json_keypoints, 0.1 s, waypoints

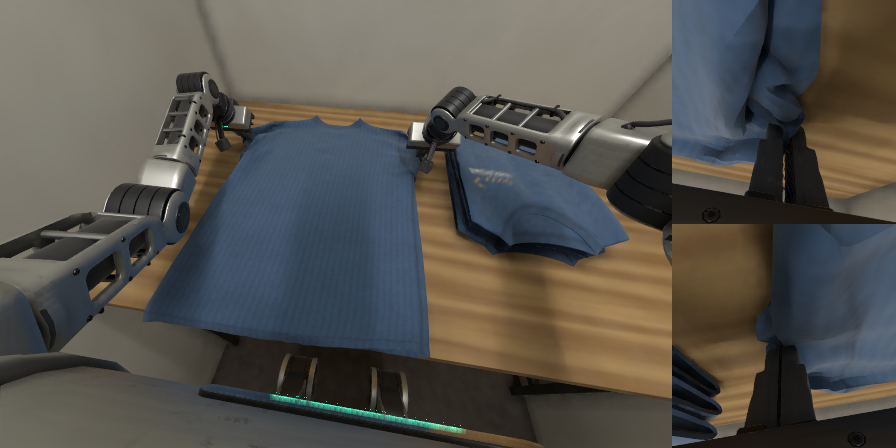R 683 -146 24, 58 0 -82, 0 100 0, 0. L 692 358 28, 57 0 -82, 0 100 0, 4. Base. Head 8 52. Camera 114 10 398, 61 9 -79, 14 -99 0
{"right": {"points": [614.1, -145.4, 122.4, 683.2, -155.6, 24.3, 683.2, -135.5, 24.2]}, "left": {"points": [623.0, 358.6, 126.0, 691.9, 370.5, 27.7, 691.9, 346.3, 27.8]}, "base": [0.0, 0.0, 0.000], "head": [0.140, 0.909]}

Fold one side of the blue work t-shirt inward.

{"right": {"points": [614.8, -144.9, 130.0, 683.6, -159.0, 31.8, 683.6, -132.0, 31.7]}, "left": {"points": [621.2, 365.4, 133.5, 690.4, 378.6, 35.4, 690.3, 352.0, 35.3]}, "head": [0.138, 0.894]}
